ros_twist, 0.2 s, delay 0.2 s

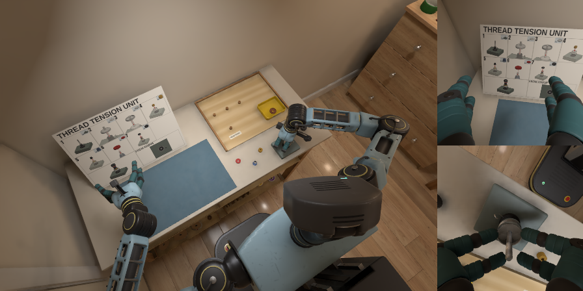R 373 -283 801, 0 0 -100, -50 87 0, 26, tips 19 -22 109, 19 21 109, -19 17 106, -19 -13 106. L 479 360 1010, 88 9 -47, 11 -99 0, 112, tips 19 66 131, 19 -66 131, -19 -66 131, -19 66 131. Base. Camera 97 206 1822, 36 -21 -91, -51 -86 0

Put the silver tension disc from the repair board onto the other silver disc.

right_twist: {linear: {x: 0.000, y: 0.002, z: -0.013}, angular: {x: 0.00, y: 0.00, z: 0.00}}
right_gripper: {position: 0.011}
right_thumb: {thumb_x: 0.000, thumb_y: 0.000, thumb_z: 0.000}
right_index: {index_x: 0.000, index_y: 0.000, index_z: 0.000}
right_middle: {middle_x: 0.000, middle_y: 0.000, middle_z: 0.000}
right_ring: {ring_x: 0.000, ring_y: 0.000, ring_z: 0.000}
left_twist: {linear: {x: 0.000, y: 0.000, z: 0.000}, angular: {x: 0.00, y: 0.00, z: 0.00}}
left_gripper: {position: 0.112}
left_thumb: {thumb_x: 0.000, thumb_y: 0.000, thumb_z: 0.000}
left_index: {index_x: 0.000, index_y: 0.000, index_z: 0.000}
left_middle: {middle_x: 0.000, middle_y: 0.000, middle_z: 0.000}
left_ring: {ring_x: 0.000, ring_y: 0.000, ring_z: 0.000}
cmd_vel: {linear: {x: 0.000, y: 0.000}, angular: {z: 0.00}}
